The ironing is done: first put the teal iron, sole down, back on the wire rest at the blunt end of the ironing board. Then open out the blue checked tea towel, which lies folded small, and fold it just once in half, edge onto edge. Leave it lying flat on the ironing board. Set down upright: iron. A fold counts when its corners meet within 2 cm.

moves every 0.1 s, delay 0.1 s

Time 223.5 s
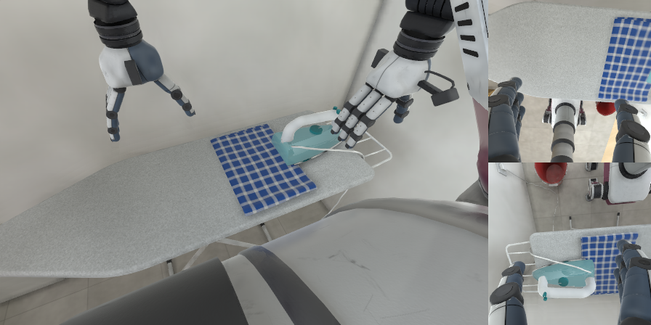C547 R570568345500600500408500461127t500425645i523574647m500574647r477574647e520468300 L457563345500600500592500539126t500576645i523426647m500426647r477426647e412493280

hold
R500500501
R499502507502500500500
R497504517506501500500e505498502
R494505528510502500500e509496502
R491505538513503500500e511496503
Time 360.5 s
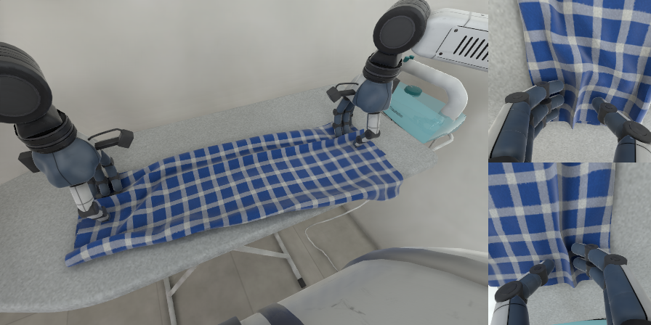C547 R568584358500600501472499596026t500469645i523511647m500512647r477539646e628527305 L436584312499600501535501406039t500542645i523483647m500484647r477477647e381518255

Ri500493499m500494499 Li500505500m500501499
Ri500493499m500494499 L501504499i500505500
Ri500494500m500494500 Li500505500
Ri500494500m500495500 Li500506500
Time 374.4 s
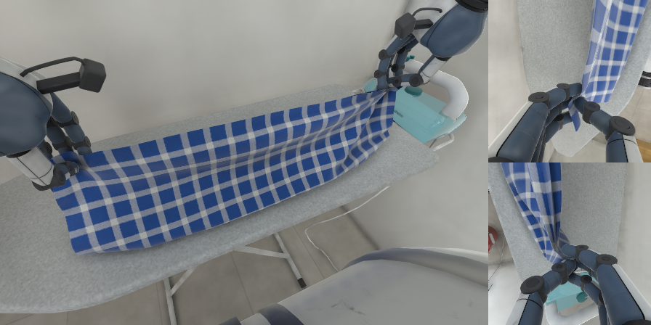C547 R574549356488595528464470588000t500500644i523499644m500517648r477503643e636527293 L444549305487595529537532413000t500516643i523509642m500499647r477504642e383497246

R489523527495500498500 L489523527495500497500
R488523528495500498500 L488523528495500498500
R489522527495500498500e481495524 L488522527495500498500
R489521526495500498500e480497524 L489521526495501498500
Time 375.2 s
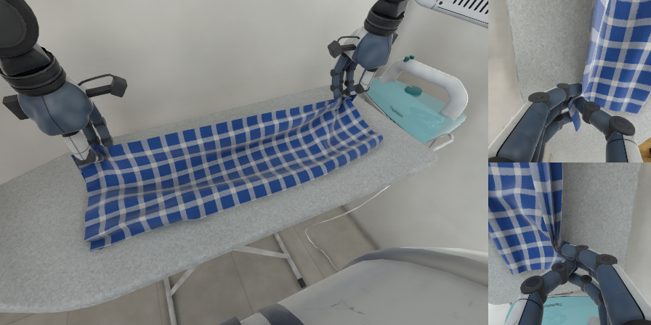C547 R564569378494599511462487592000t500500644i523499644m500517648r477503643e621521312 L434568327494599512538513409000t500516643i523509642m500499647r477504642e387510259

R491518522496500498500 L490518523496500498500
R492517521496500498500 L491516521496500498500
R492515519497500498500 L492516519497500498500
R492514518497500498500 L492515518497500499500
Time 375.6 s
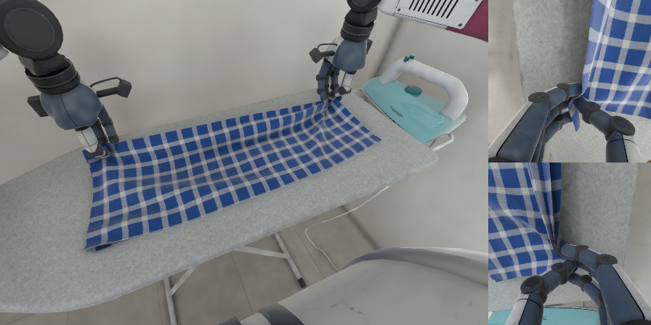C547 R561576387498600504462495592000t500500644i523499644m500517648r477503643e610520321 L430576337497600505539506408000t500516643i523509642m500499647r477504642e391515265

R493514517497500499500 L493513517497500499500
R494512515497500499500 L494511515497500499500
R496508509 L496508509
hold
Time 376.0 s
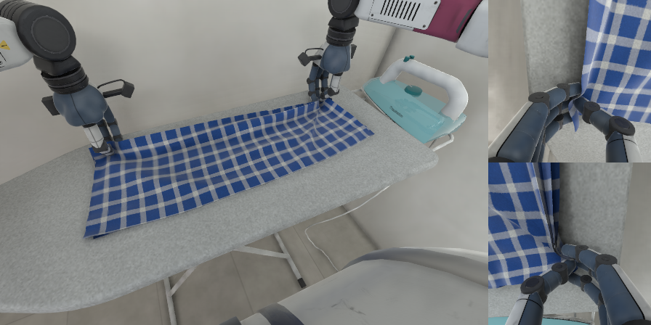C547 R558582394499600499462501592000t500500644i523499644m500517648r477503643e600521327 L427582344500600500539500408000t500516643i523509642m500499647r477504642e396519271

hold
hold
hold
hold
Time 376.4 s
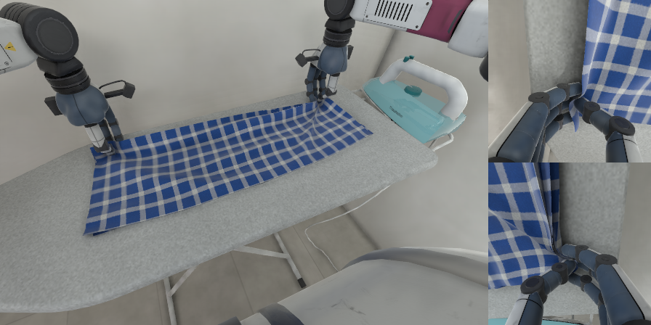C547 R557583395500600499462501592000t500500644i523499644m500517648r477503643e599521328 L427582345500600500539500408000t500516643i523509642m500499647r477504642e397520271

hold
R500498500t500512493i500499499m500488496r500501501 L500499500t500492497i500498501m500508496r500498501
R500498501t500496499i500511502m500497498r500511503 Lt500501500i500484504m500494500r500486504
Rt500476501i500523502m500509499r500522503 L499499502t500512502i500471504m500480500r500472504
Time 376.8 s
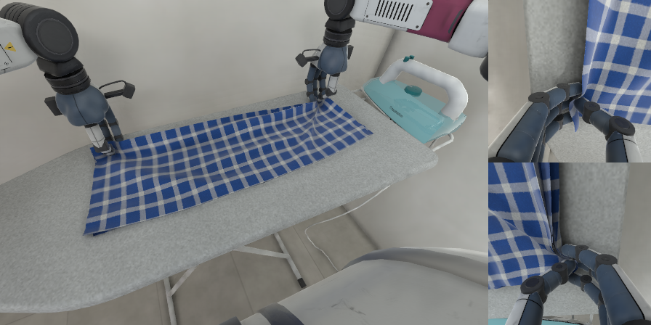C547 R557583395500600499462501592000t500500644i523499644m500517648r477503643e599521328 L427582345500600500539500408000t500516643i523508643m500499647r477504642e397520271

R500499502t500473501i500528502m500514499r500522502 Lt500517502i500469503m500475500r500469503
R499500503t500471501m500515500r500519501 L499500503t500516502r500477501
R498500503t500482500i500514500m500509500 L499501503i500483500m500484500
R498500503t500490500i500507500e497504502 L499500504
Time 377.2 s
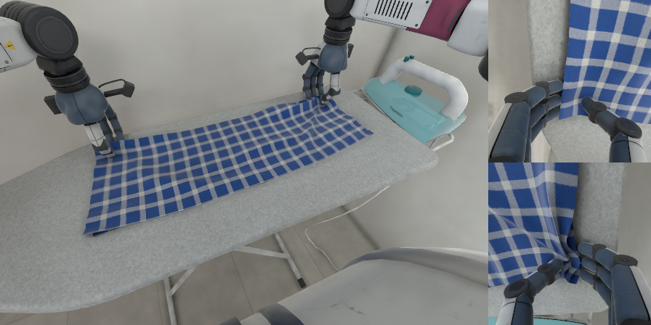C547 R557582396500600499462501592033t500477645i523524646m500528647r477525646e598521328 L427582345500600500539500408032t500528644i523479647m500478647r477474647e397520272

R498500504m500501500r500503500 L499500504m500495500
R498500505 L498500505
R497500506 L497500505
R498500506 L497500506
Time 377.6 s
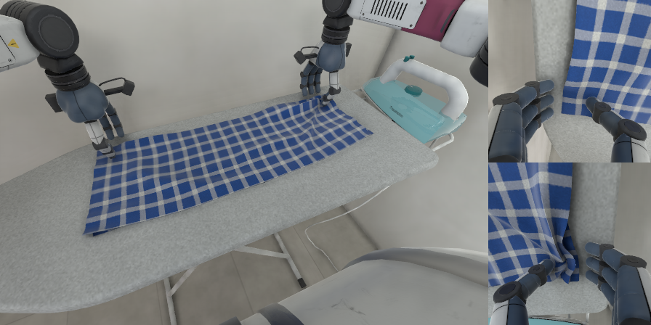C547 R556582397500600499462501592046t500468645i523530646m500531647r477530646e597522329 L426582347500600500539500408045t500532645i523469647m500469647r477469647e398520273

R498500506 L498500507
R497500507 L498500507
R496500508 L497500508
R496500509 L496500509
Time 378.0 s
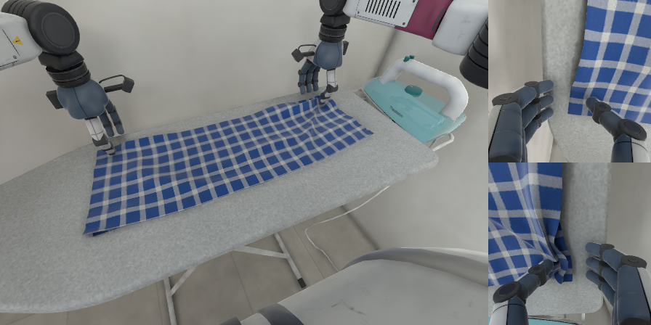C547 R555582400500600499462501592046t500467645i523530646m500531647r477531646e593522331 L425582350500600500539500408045t500533645i523469646m500469647r477469647e400521274

R496500510 L496500510
R496500510 L496500510
R496499509 L496498509
R497491507 L497490507
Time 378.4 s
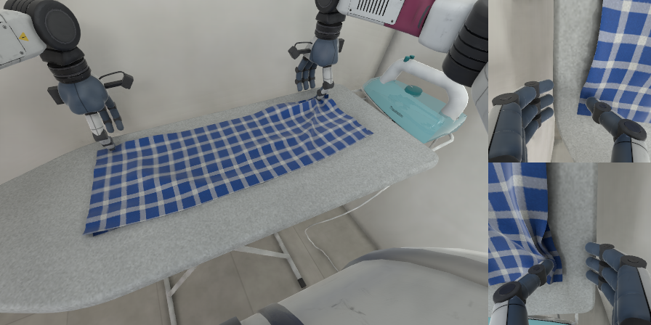C547 R553582404500600499462501592047t500467645i523530646m500531647r477531646e588522333 L423582354500600500539500408045t500533645i523469646m500469647r477469647e404522277

R498481504 L498480505
R499474503 L498472503
R499471502 L500469501
R501470498 L502469494
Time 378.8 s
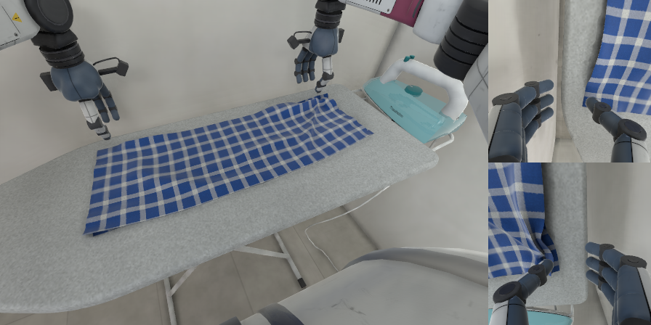C547 R553575406500600499462501592047t500467645i523530646m500531647r477531646e584519333 L422575356500600500539500408045t500533645i523469646m500469647r477469647e407519278

R504470491e510489495 L504470486
R510474479e527491489 L507474474
R514479471e538491483 L510481464
R516483466500499500500e542494480 L512485459
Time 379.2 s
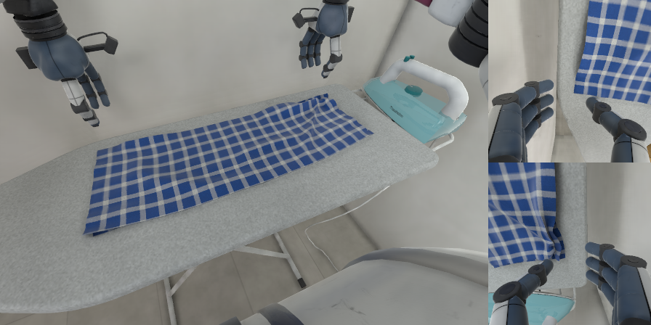C547 R554563402500600500462500592047t500467645i523531646m500531647r477531646e588514331 L424563350499600500539500408046t500533645i523469646m500469647r477469647e403511274

R517485463e540498480 L512486458
R517486463e537500479 L512487459
R517486465e532501480 L512486460
R514488470500500500500 L511488465
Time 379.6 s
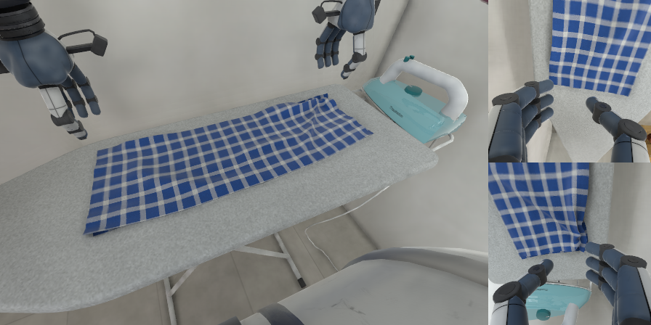C547 R561557388500600500461500592047t500467645i523531646m500531647r477531646e605513323 L429557333499600501539501408046t500533645i523469646m500469647r477469647e392506263

R511491476 L509491472499500499500
R506496486 L505496484
hold
hold
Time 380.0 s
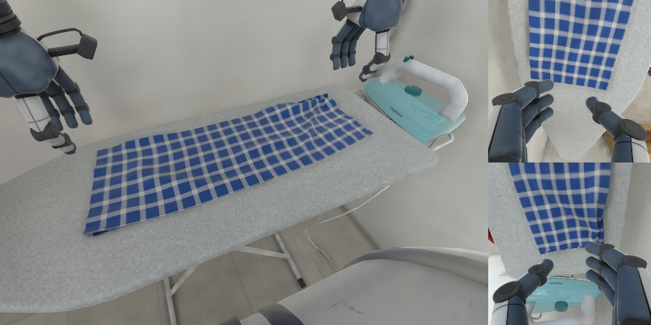C547 R566553378500600501461499592047t500467645i523531646m500531647r477531646e614513317 L432553322499600501539501408046t500533645i523469646m500469647r477469647e387504257

R500500501 L500500501
hold
hold
L503510497501500500500
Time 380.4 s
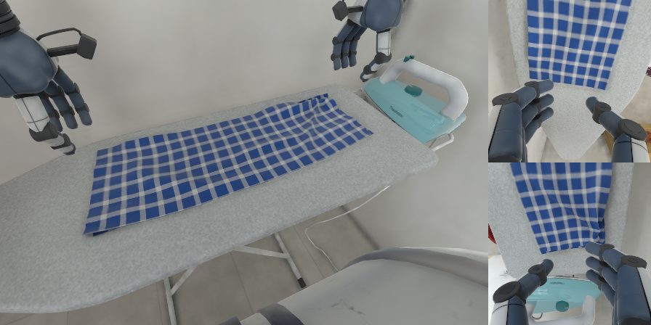C547 R566552378500600501461499592047t500467645i523531646m500531647r477531646e614513317 L432552322500600500539500408046t500533645i523469646m500469647r477469647e387504257

L505520493503500501500e492511496
L507528489504500501500
L507531488504500501500
L509533487504500502500
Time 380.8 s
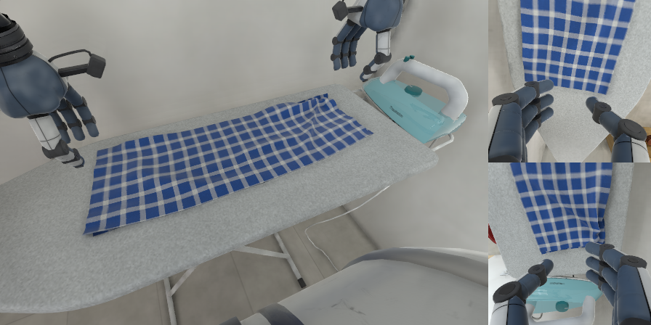C547 R566553378500600500461500592047t500467645i523531646m500531647r477531646e614513317 L434559319499600504539504408046t500533645i523469646m500469647r477469647e385507255

L508533488505500502500
L507532489504500501500
L506529491503500501500
L504523495
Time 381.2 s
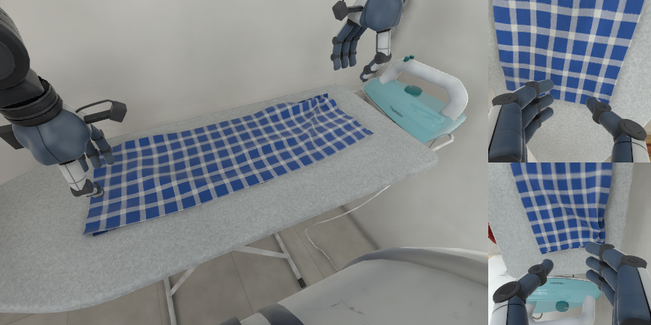C547 R566552378500600500461500592047t500467645i523531646m500531647r477531646e614513317 L437573314496599510539510408046t500533645i523469646m500469647r477469647e382512254

L502517498
L500513499
L500512499
L500507500
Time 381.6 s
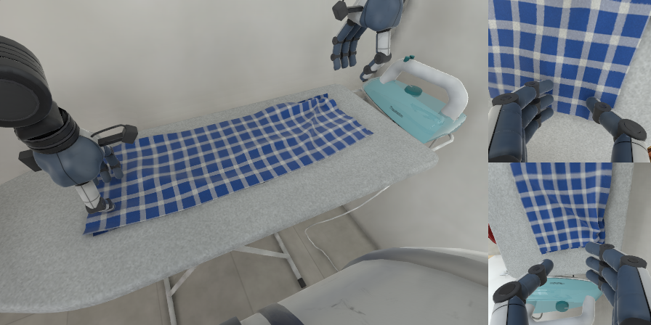C547 R566552378500600500461500592047t500467645i523531646m500531647r477531646e614513317 L439581313495599511539512408046t500533645i523469646m500469647r477469647e382515254

L500502500
hold
L500501500
hold
Lt500500501
L500502501
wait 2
L502502500
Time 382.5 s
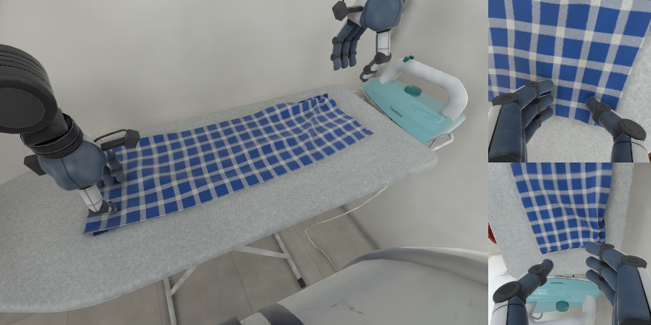C547 R566553378500600501461500592047t500467645i523531646m500531647r477531646e614513317 L439583313496599511538511408045t500532645i523469646m500469647r477469647e382516255

L504502499
L505502499t500501501
L505502499
L504502499t500504501
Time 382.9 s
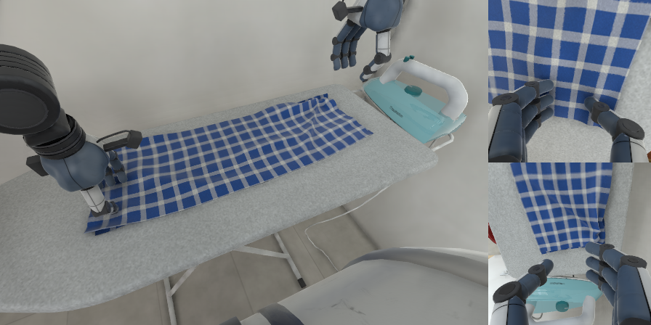C547 R566553378500600500461500592047t500467645i523531646m500531647r477531646e614513317 L440583312496599510538511408043t500530645i523469646m500469647r477469647e382516255

L504502499
Lt500506501
L502502500501500500500
Lt500507501
